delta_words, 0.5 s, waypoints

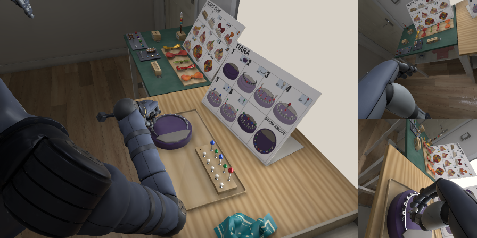R -99 654 724, 30 94 16, 4 -18 98, 4, tips 15 38 124, 23 57 126, 6 56 125, -10 42 57, -22 42 52. L -543 331 875, 0 100 0, -63 0 -78, 96, tips 15 12 123, 21 -106 124, 4 -106 125, -13 -107 122, -28 -104 102. Base. Camera 738, 0 66 75, 100 -1 0

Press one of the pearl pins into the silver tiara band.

R down 6 near 1 tipaway 2 tipleft 3 close 4t501507498i499496499m500497499r500500500l500500500 L right 0 B500500500
